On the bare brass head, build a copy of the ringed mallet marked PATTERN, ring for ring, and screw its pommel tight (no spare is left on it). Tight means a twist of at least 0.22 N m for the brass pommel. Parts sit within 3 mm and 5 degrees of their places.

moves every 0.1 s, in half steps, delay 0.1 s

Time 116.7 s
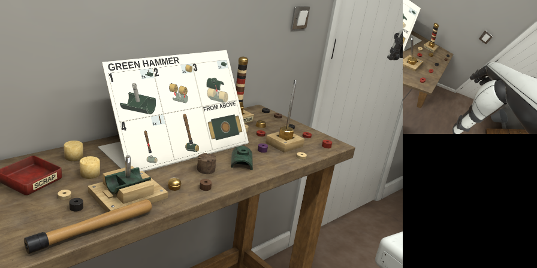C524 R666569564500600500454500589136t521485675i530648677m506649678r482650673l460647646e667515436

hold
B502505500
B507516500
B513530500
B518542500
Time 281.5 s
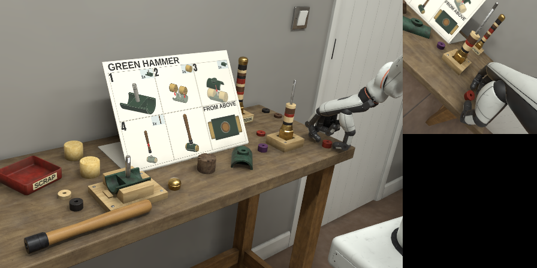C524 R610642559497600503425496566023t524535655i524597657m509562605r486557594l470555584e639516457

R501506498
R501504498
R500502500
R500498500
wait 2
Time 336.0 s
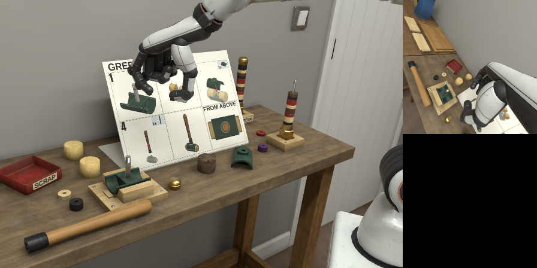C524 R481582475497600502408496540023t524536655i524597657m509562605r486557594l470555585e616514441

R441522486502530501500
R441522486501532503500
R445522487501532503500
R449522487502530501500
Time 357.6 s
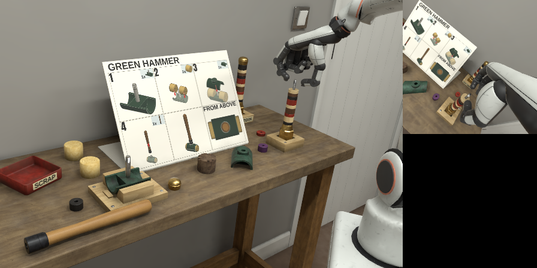C524 R576590557492600498425495566023t524535654i524598657m509562606r486557593l470555584e616514438

R500454500
R500466500498498499500
R500476500
R498488499
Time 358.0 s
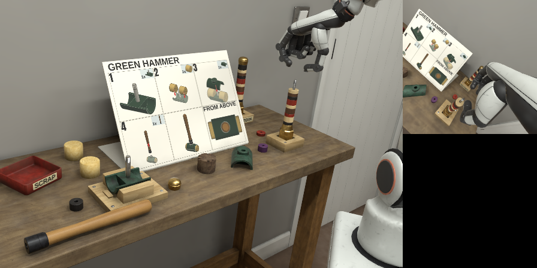C524 R576580557492600498425495566023t524535654i524598657m509562606r486557593l470555584e616514438

hold
R500500500
hold
hold
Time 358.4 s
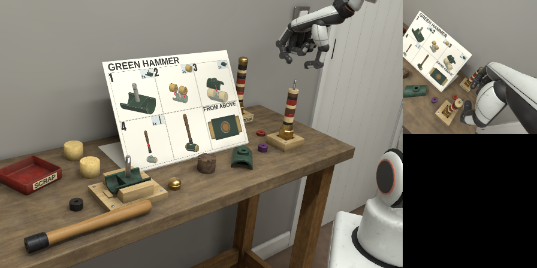C524 R576579557492600498424496565023t524535654i524598657m509562606r486557593l470555584e616514438

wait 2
Rt500497505i499505507
Rt500484517i497521518
Rt500467522i497538519
Rt501458513i500536510
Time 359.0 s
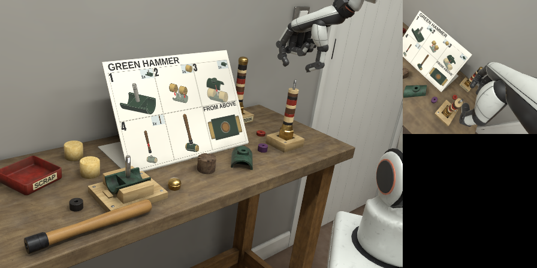C524 R576579557492600498424496565043t524524668i521615672m509562606r486557593l470555584e616514438

Rt499469503i501525500
Rt498485498
Rt497494499
hold
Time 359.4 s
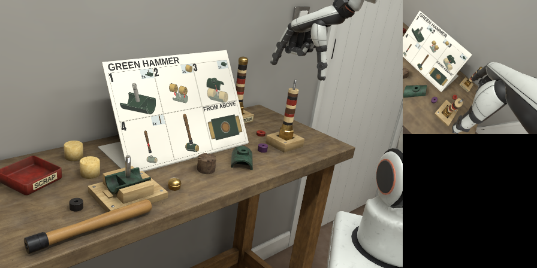C524 R576579557492600498424496565096t523487676i521648676m509562606r486557593l470555584e616514438

hold
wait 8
R488498486t500503501i500497501
R475500472501500498500t500506501i500495502
R462500456t500505501i500495502
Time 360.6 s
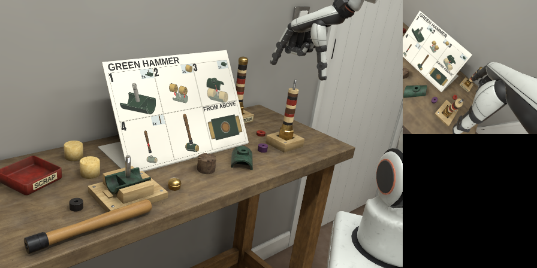C524 R575579556492600497424496565098t521485675i521647676m509562606r486557593l470555584e616514437

R452498445501498498500t500503501i500493501
R441500434500496496500t500506500
R437504429500496496500t500509500i500494500
R431504427501496498500t500509500
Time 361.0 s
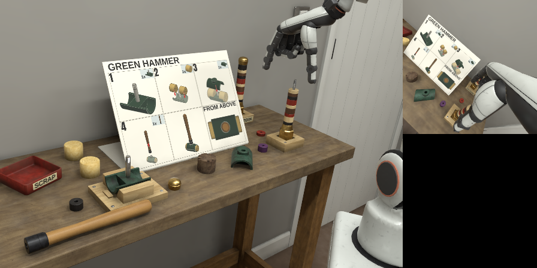C524 R565579545495600498424497564087t521492677i521638678m509562606r486557593l470555584e619515428

R432504430501496498500t500503500i500494500
R429506428498496499500t500504500i500491500
R428506430498496499500t500506500i500490500
R427506432500496500500t500510500i500490500
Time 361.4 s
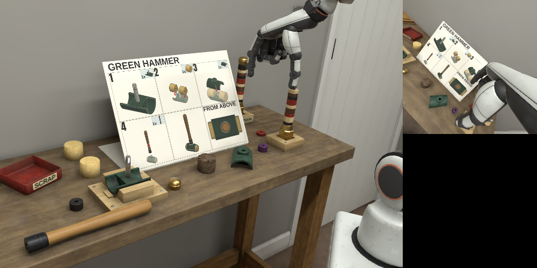C524 R551580530497600498422499562074t521500677i522630678m509562606r486557593l470555584e625517421

R427504432500496500500t500510500i500496500
R428506434500494500500t500509500i500497500
R426508434t500503500i500497500
R426508434499496502500t500502500
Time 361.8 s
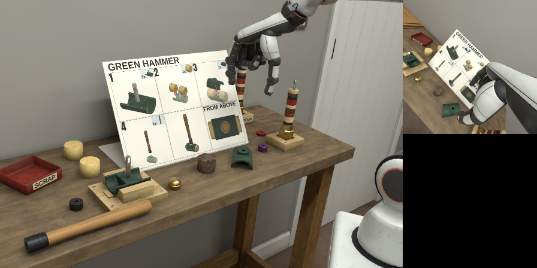C524 R535582515499600499420500560058t521513677i522621678m509562606r486557593l470555584e632518422

R426510434499494502500t500502500i500497500
R426510434500494500500t500503500i500496500
R427510436500494500500t500503500
R425512437499494502500t500504500i500496500
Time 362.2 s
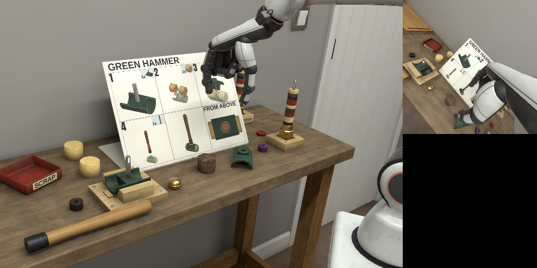C524 R519584500500600499418501557053t521515677i522617679m509562606r486557593l470555584e634517428

R426514440499494502500t500506500i500495500
R427514442499494502500t500504500i500495500
R425516442501494503500t500504500i500495500
R422518443t500504500i500494500
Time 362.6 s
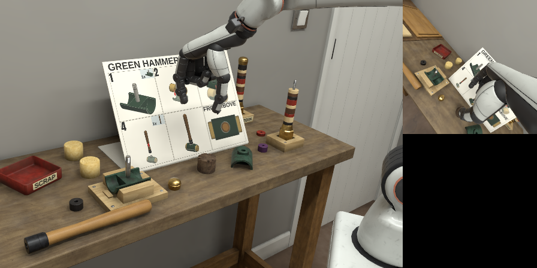C524 R503587487501600500416501554044t521521677i522611679m509562606r486557593l470555584e629515436

R422520445499496502500t500504500i500494500
R420520448499494502500t500505500i500495500
R419522450499494502500t500505500i500496500
R419524455499494502500t500505500
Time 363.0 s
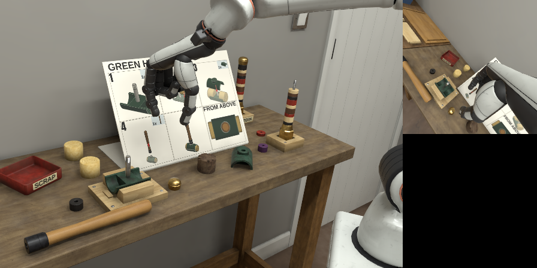C524 R485591474501600501414500551036t521526677i522604679m509562606r486557593l470555584e616514441

R416526457498494504500t500504499i500495499m500500499
R414528461498494504500t500502500i500499500m499500500
R415532466499494502500t500501500
R418534469499496502500
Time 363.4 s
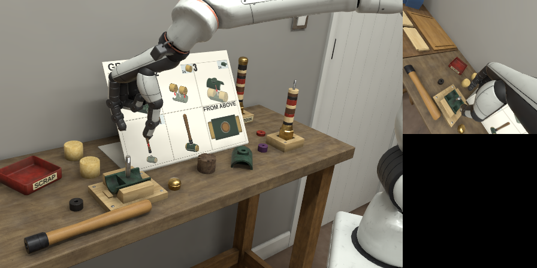C524 R467597464501600501412500547028t521531677i522600678m509562605r486557593l470555584e599516442

R419538470498496504500
R423544471498496504500
R428552476498496504500
R442568482
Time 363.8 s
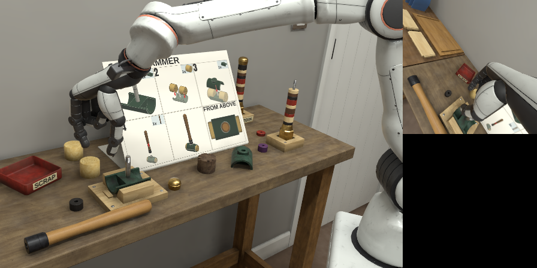C524 R449605457502600501410501544029t521531677i522601679m508562605r486557593l470555584e581521442

R460578487500498504500
R477576492
R492566499
R500546504499500502500
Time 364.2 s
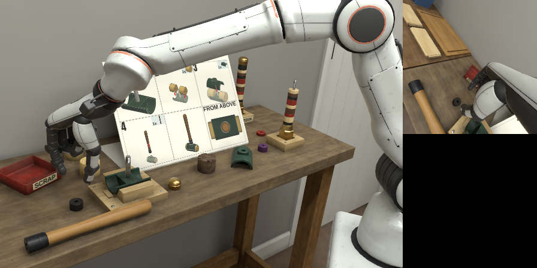C524 R438621452501600501409500542029t521531677i522601679m508562605r486557593l470555584e570527441

R502528505
R502512505
hold
hold
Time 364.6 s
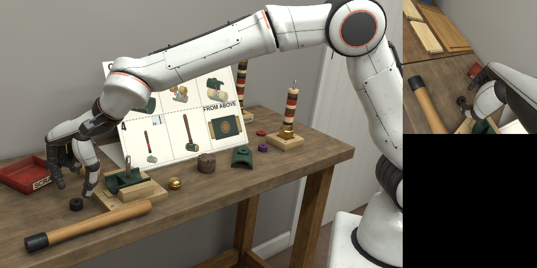C524 R438628452501600501409500542029t521531677i522601679m508562605r486557593l470555584e567529441

hold
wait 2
R505496504
hold
hold
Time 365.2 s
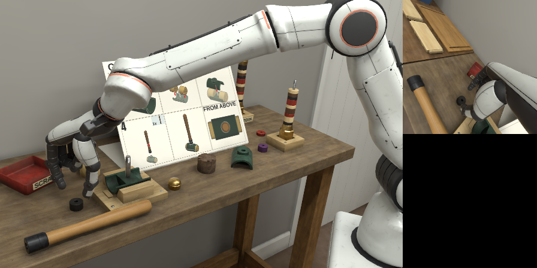C524 R438628453500600501409500542029t521531677i522601679m508562605r486557593l470555584e568529442

hold
R504500502
R504504502
R503508499
R503510499
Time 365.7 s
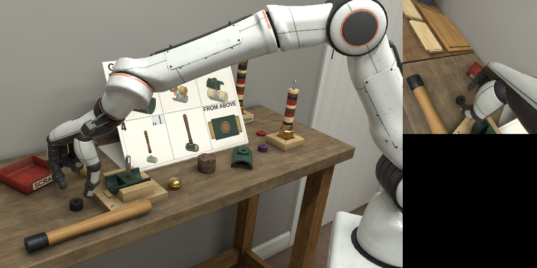C524 R438629453500600501409500542029t521531677i522601679m508562605r486557593l470555584e568529442

R503508497
R503508497
R503508499
R503510499
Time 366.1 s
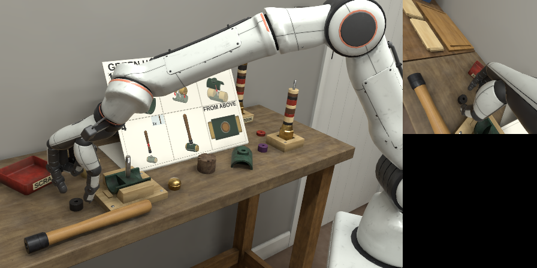C524 R439631453500600501409500542029t521531677i522601679m508562605r486557593l470555584e567529441

R503510499
R503510499
R502508501
R504508502
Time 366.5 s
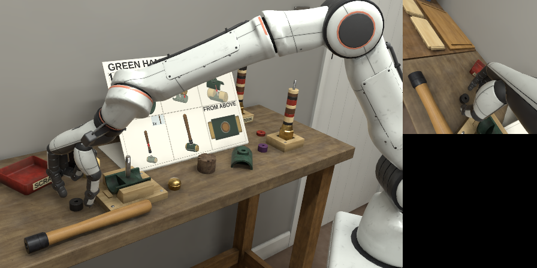C524 R439634452500600501409500542029t521531677i522601679m508562605r486557593l470555584e566530441

R504506502
R502504501
R502502501
R502502501
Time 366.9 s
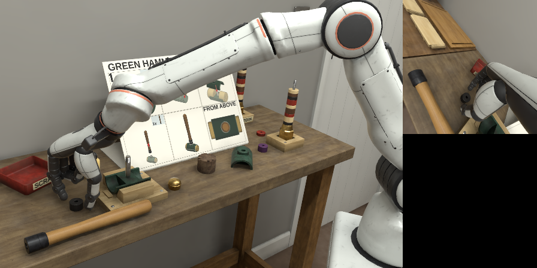C524 R439636452500600501409500542029t521531677i522601679m508562605r486557593l470555584e566530441

R502502501
R502502501
R502502501
R502502501
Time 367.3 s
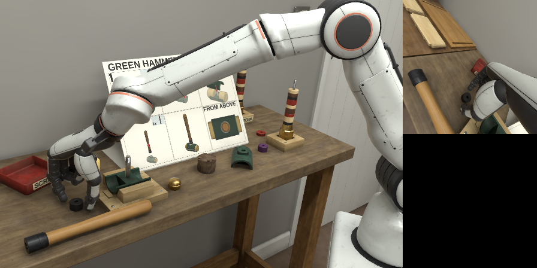C524 R439637452500600501409500542029t521531677i522601679m508562605r486557593l470555584e565530441

R504502502
R502498501i499501500
Ri499501499
hold
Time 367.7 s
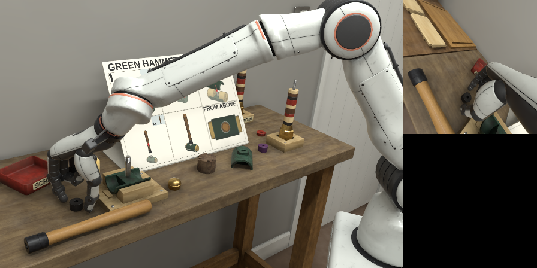C524 R439637452500600501409500542029t521531677i522601678m508562605r486557593l470555584e565530441

R504498502
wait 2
Rt500501500i500501501
Rt500505500i500497501
Ri500496500
Rt500505500i500494500
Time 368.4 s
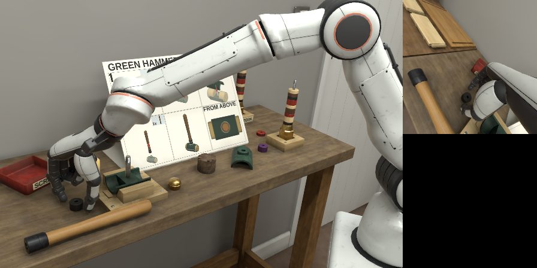C524 R439637452500600501409500542027t522533677i522602678m508562605r486557593l470555584e565530441

Rt500504500i500494500
Rt500504500i500494500
Rt500504500i500493500
Rt500504500i500493500
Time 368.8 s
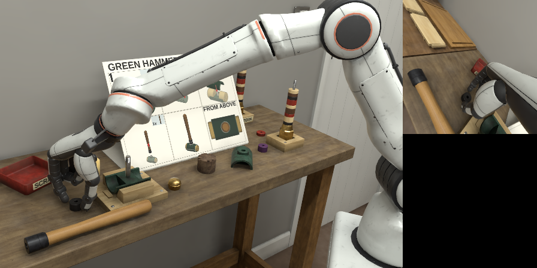C524 R439637452500600501409500542018t522539677i522596679m508562605r486557593l470555584e565530441

Rt500504500i500493500
Rt499504500i500492499
Rt499505500i500495499
Rt500503499i500494498
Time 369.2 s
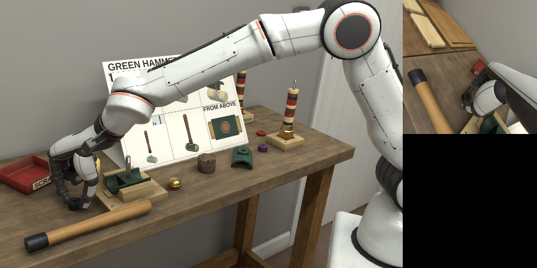C524 R438637452500600501409500542011t522543677i522590679m508562605r486557593l470555584e565530441

Rt501507498i501491498m500500496r500500497l500501497
Rt501510497i501488497r500500496l501500496
Rm501500495r500500496l501501496
Rt501512497i502488497m500500495r500500496l501501496
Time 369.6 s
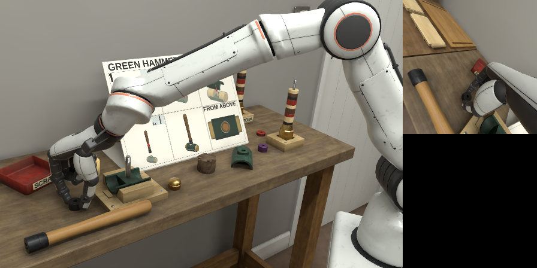C524 R439637452500600501409500542010t521544677i522588679m509562602r486557591l470556582e565530441

R504496502r500501496
R502494501t501511497m500500496r500501496l500501497
R502490501m500500496r500501496l500501497
R502484501
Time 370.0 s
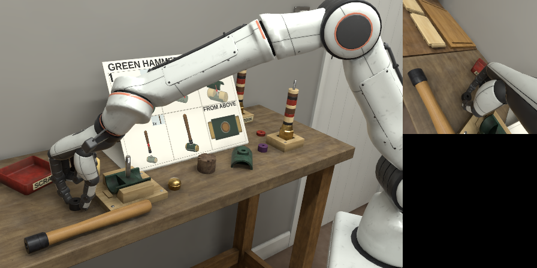C524 R439636452500600501409500542010t522544677i522587679m509562597r486558586l470557577e565530441

R502480501m500500496r500501496l500501497
R502478501
R502478501m500501496r500501497l500501498
R504476502m500501497r499502498
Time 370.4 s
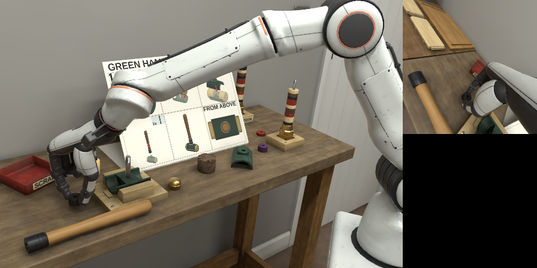C524 R439633452500600501409500542010t522544677i522587679m509562592r486559581l469559573e567529441

R504480502
hold
hold
hold
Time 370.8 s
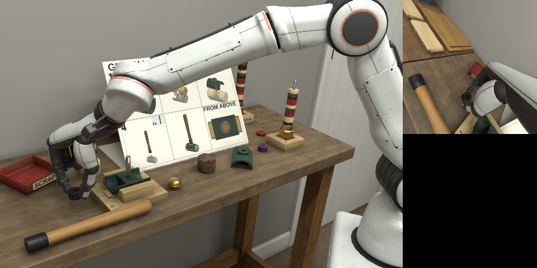C524 R439630452500600501409500542010t522544677i522588679m509563589r485560580l469559572e568529441

R502498501
R502494501
R502482501
R504466502
R504446502
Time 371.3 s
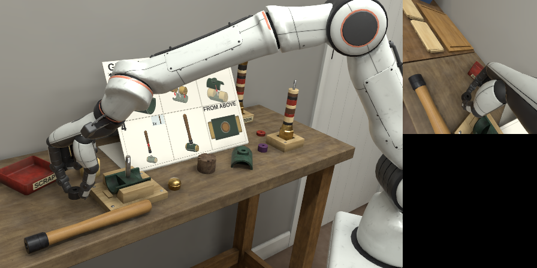C524 R439629452500600501409500542010t522544677i522588679m509563589r485560580l469559572e568528441

R507432505500502500500
R512420507
R520418509498504499500
R535426515498504499500
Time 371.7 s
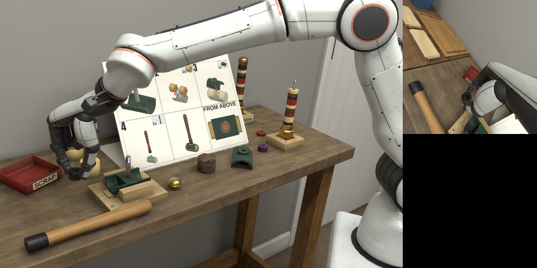C524 R440615453500600501410500543010t522544677i522588679m509563589r485560580l469559572e573526441

R551438524500504500500
R563446531500504500500
R568450534501504498500
R571458533501504498500
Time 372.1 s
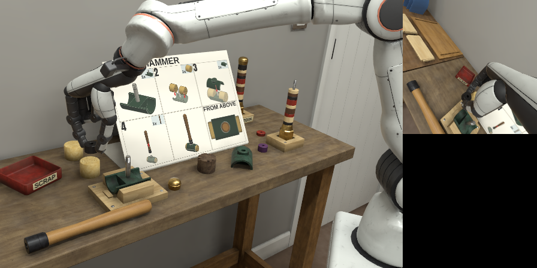C524 R449601457499600500411499546010t522544677i522588679m509563589r485560580l469559572e584520442

R575464534499504497500
R576468535499504497500
R576472537501504498500
R575476539501504498500
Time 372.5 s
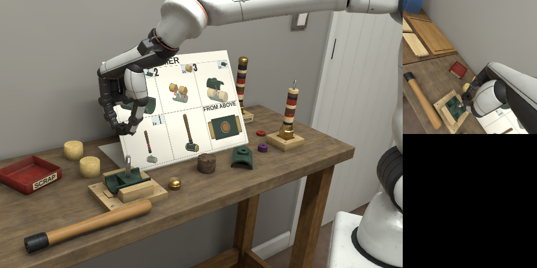C524 R465593465499600500413499549010t522544677i522588679m509563589r485560580l469559572e599516443

R576478541499504497500
R575480543500504496500
R575480548502504496500
R575482549501504498500
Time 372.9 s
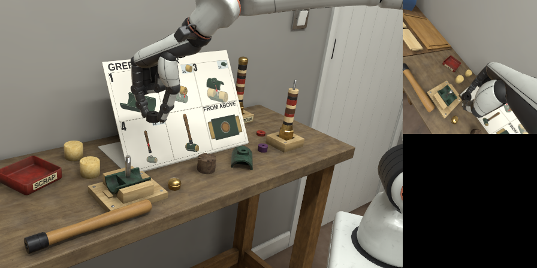C524 R481588473499600500414499551010t522544677i522588679m509563589r485560580l469559572e614514441

R574482551501504498500
R569484552501504498500
R567486553501504498500
R567488557502504496500
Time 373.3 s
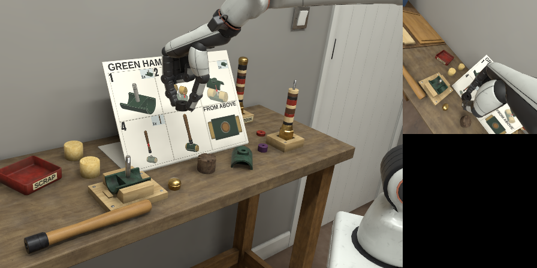C524 R496584484499600500416499554010t522544677i522588679m509563589r485560580l469559572e625515438

R569488558500504496500
R567488557499504497500t502511498i501489497r500501499
R566490559501504498500
R566492559
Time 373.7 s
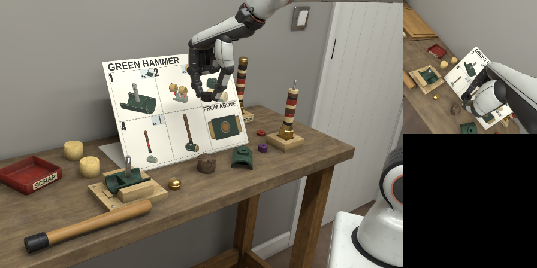C524 R511582496499600499417500556010t522544677i522587679m509563589r486560579l469559572e632516432

R564494558501504498500
R566494559
R566494559501504498500
R565496556501504498500
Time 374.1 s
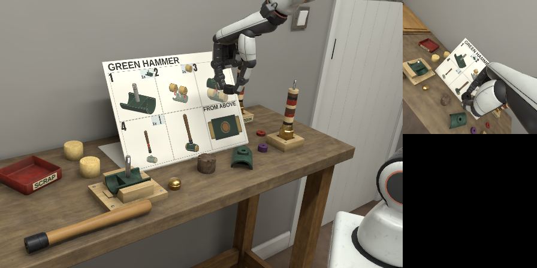C524 R525580509499600499418500558010t523544677i522587679m509563589r486561579l469559572e633517426

R565498556502504496500
R563498555502504496500
R564498558501504498500
R566500559501504498500
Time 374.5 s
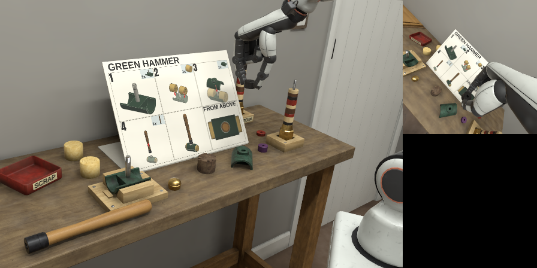C524 R539580521500600500420500560010t523544677i522587679m509563589r486561579l469559572e630517422

R565502561501504498500
R564502558501504498500
R564502560501504498500
R564500560501504498500
